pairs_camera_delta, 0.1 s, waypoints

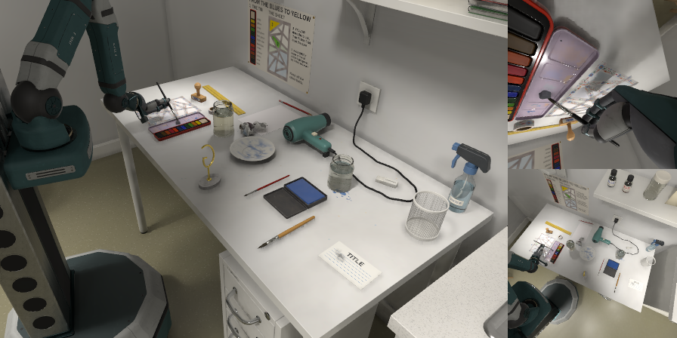R -326 -250 1480, 78 -35 52, -46 24 85, 3, tips 15 37 124, 24 54 125, 7 56 126. Base. Camera 717, 1 -81 -58

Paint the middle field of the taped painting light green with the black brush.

position x=-4 y=-6 z=-1 rotation rx=+0.0 ry=+0.2 rz=+0.1 grip=-3 thumb thumb_x=+3 thumb_y=+14 thumb_z=-5 index index_x=-2 index_y=-7 index_z=-3 middle middle_x=+0 middle_y=-6 middle_z=-2 | base forward=+0 left=+0 turn_left=+0.0
